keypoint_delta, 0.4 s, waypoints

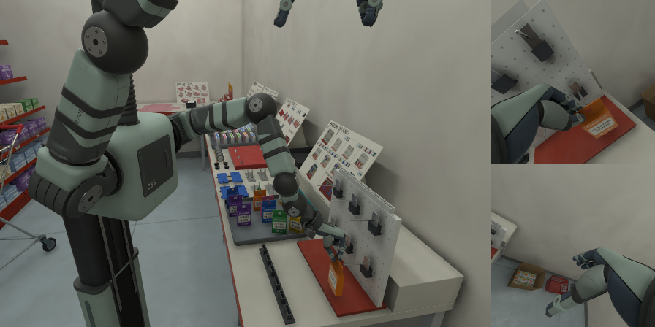R 90 -32 373, 0 100 0, 96 0 -28, 81, tips 13 -10 103, 18 89 104, 3 89 105, -11 90 102. L 258 561 661, 15 96 -22, -97 10 -20, 0, tips 13 -32 104, 20 -43 106, 5 -44 106, -9 -35 49. Base. Camera 1523, 0 38 93, 100 0 0

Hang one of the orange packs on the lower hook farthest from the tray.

R500500500500500499500500499 L507506500523497501522494504t501494498i499504498m500502499r500500499 B500500500
